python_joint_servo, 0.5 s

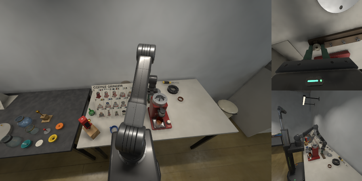R joints 17 68 76 -2 53 -3, 515 -210 32, -27 6 -96, -21 -98 0, 29. Torso joints 535. Base. Camera -88 -8 817, 69 -6 -73, -8 -100 0
arm.servo_j([0.291, 1.180, 1.320, -0.030, 0.918, -0.057])
arm.gripper.move(0.029)
torso.move(0.535)
base.move(0.000, 0.000, 0.000)

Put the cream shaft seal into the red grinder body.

arm.servo_j([0.290, 1.114, 1.299, -0.028, 1.006, -0.060])
arm.gripper.move(0.028)
